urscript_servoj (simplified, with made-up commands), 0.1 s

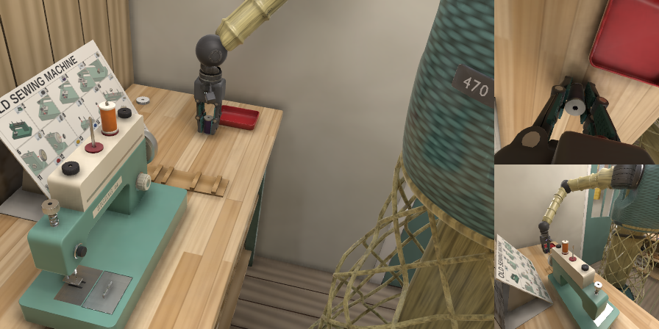R joints 93 120 43 105 74 47 -59, 176 -769 29, 0 0 -100, -78 63 0, 26. Torso joints 841. Base. Camera 634 266 694, -41 -70 -58, -89 45 9
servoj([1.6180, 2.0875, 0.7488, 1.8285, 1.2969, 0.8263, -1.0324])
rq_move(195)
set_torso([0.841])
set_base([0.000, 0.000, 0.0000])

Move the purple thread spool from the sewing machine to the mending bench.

servoj([1.6147, 2.0899, 0.7537, 1.8311, 1.2917, 0.8282, -1.0291])
rq_move(208)
